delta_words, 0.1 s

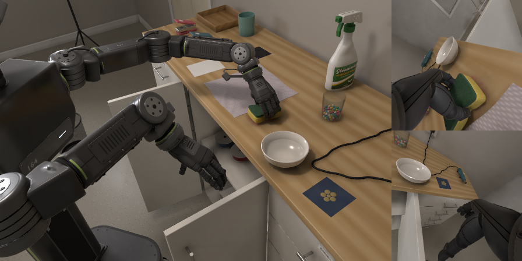R -54 547 494, 0 100 0, 94 0 -35, 81, tips 13 -10 103, 18 89 104, 3 90 105, -11 90 102, -24 88 86. L 143 658 850, 20 98 6, -31 0 95, 45, tips 14 -8 105, 18 -66 105, 3 -66 105, -11 -65 103, -23 -65 91. Camera 1562, -8 64 76, 99 13 0

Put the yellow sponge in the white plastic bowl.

R right 0 L close 17t500492500i500506500m500504500r500505500l500504500
